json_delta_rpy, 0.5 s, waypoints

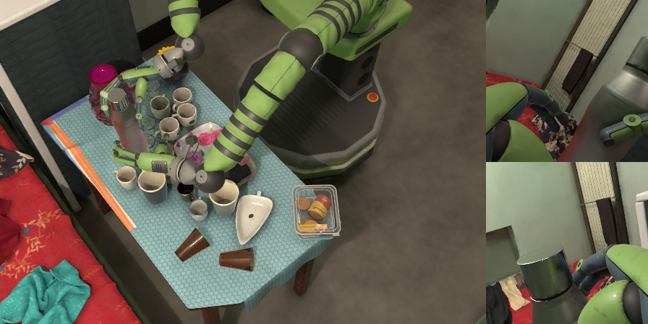R 824 107 931, 70 36 -62, 61 -75 25, 70, tips 13 -5 146, 23 79 144, 6 81 144. L 811 152 859, -21 -88 -43, -94 31 -18, 116, tips 15 24 142, 23 -108 143, 6 -106 143. Camera 1122 995 2116, -32 -42 -85, -78 63 -2

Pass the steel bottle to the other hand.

{"right": {"position": {"x": 59.0, "y": -90.2, "z": -0.7}, "rotation": {"roll": -0.6, "pitch": -0.3, "yaw": -20.1}, "grip": 0.47, "thumb": {"thumb_x": 4.0, "thumb_y": 33.0, "thumb_z": 3.0}, "index": {"index_x": -2.1, "index_y": -25.4, "index_z": -7.1}, "middle": {"middle_x": 0.1, "middle_y": -15.0, "middle_z": -4.3}}, "left": {"position": {"x": 40.2, "y": 49.7, "z": 7.9}, "grip": 0.95, "thumb": {"thumb_x": 0.0, "thumb_y": -1.6, "thumb_z": 0.9}, "index": {"index_x": -0.2, "index_y": 3.1, "index_z": 0.9}, "middle": {"middle_x": -0.2, "middle_y": 1.4, "middle_z": 0.4}}}
